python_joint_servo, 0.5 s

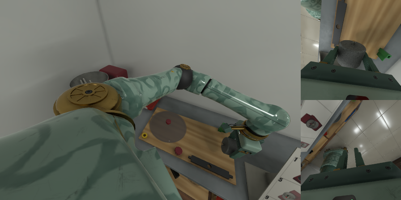R joints 43 38 -18 94 160 156 -53, 499 -362 144, 0 0 -100, 9 -100 0, 22. L joints 90 23 -95 87 112 -98 47, 515 92 137, 1 0 -100, 74 67 0, 71. Torso joints 317. Base. Head 64 43. Camera 111 74 598, 32 66 -68, 90 -44 0
right.servo_j([0.754, 0.665, -0.322, 1.636, 2.799, 2.715, -0.932])
right.gripper.move(0.022)
left.servo_j([1.563, 0.403, -1.652, 1.517, 1.956, -1.705, 0.814])
left.gripper.move(0.071)
torso.move(0.317)
base.move(0.000, 0.000, 0.000)
head.move(1.119, 0.752)

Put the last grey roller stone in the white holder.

right.servo_j([0.749, 0.661, -0.319, 1.635, 2.797, 2.710, -0.932])
left.servo_j([1.703, 0.786, -1.733, 1.941, 2.025, -1.706, 1.262])
left.gripper.move(0.061)
torso.move(0.319)
